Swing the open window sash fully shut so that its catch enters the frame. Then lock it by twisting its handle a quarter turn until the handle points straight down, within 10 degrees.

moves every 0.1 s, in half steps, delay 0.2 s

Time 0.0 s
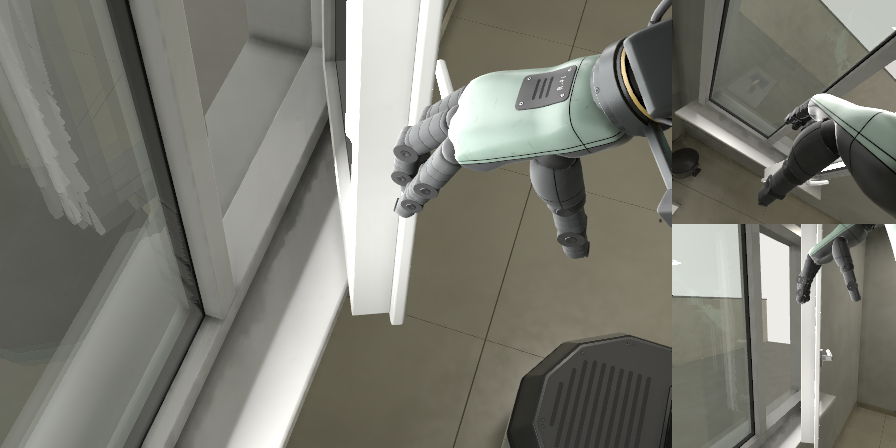C557 R532657352502600501406502533115t519487648i527625649m505626650r484626645e606655396

hold
Rt508504502i500504499m500501500
Rt544531501i502518492m500511498r500505499
Rt569567485i505534480m500527495r498514495
Rt562598460i506540471m500541486r496535482
Rt516605443i505529476m501544476r495535480
Rt482578453m501525483r496530478
Ri502507493m501512489r497515486
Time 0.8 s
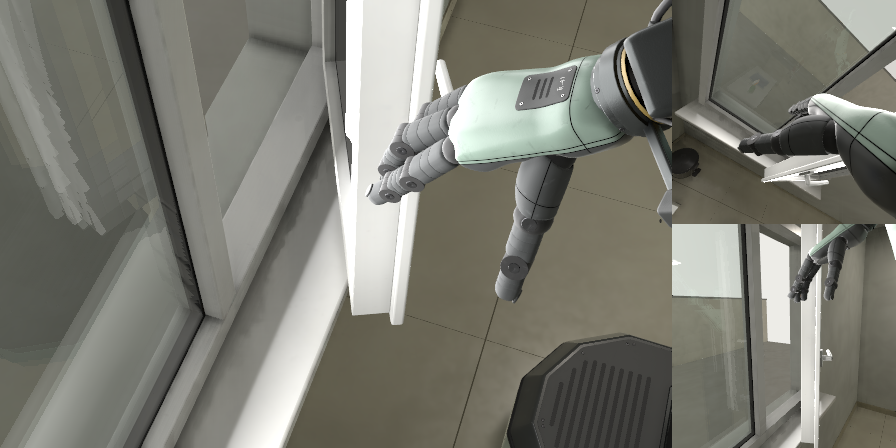C557 R532657352502600501406502533088t588546636i531654634m505652645r482642640e606655396

Rt484515491i501504495m500507493r499508492
Rt493504499i501504495
R496502498502500503500i500503496r500501499
R491504492505502509500
R486508487508504518500
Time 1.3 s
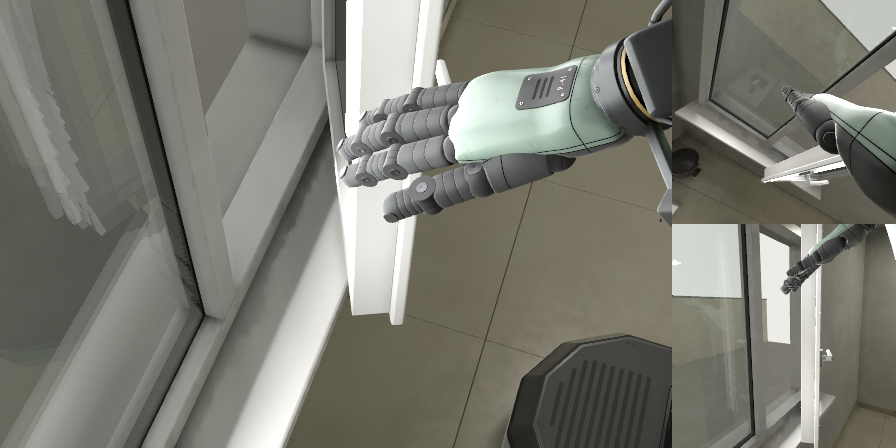C557 R532657352502600501406502533034t571624588i534670619m506683623r478673617e606655396

R484510484511504526500t501500500
R483520480513506530500
R487524482513508530500
R495526491511510531500t497501500
R504528502509510532500t496501500
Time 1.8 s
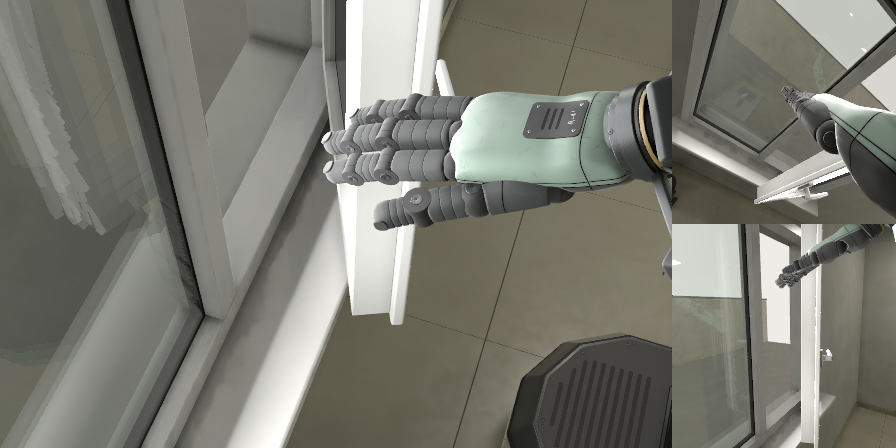C557 R528659349484598508408482536035t571624589i534672616m506684622r478673617e605670386

R511532510508510530500
R519538517508510525500t500500501
R524542521507510524500t501500500
R526544529504510523500
R534550538503510521500
